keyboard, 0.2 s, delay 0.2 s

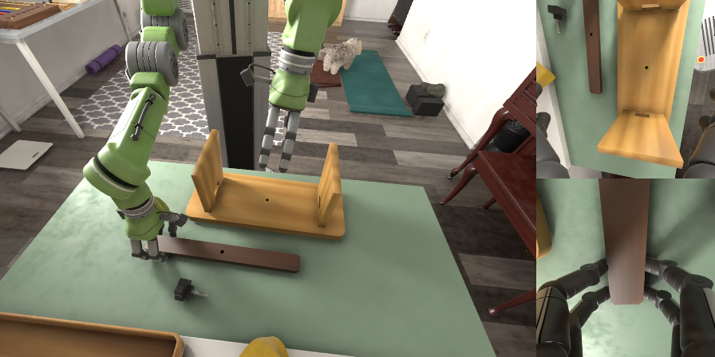R -236 556 284, 0 100 0, -13 0 -99, 33, tips 19 -24 146, 18 25 146, -18 25 146, -18 -24 146. L 32 334 398, -14 97 -19, 13 20 97, 126, tips 18 93 134, 18 -93 134, -18 -93 134, -18 93 134. Base. Camera 572, 3 74 67, 100 -4 0

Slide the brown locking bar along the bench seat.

R> r8 x15
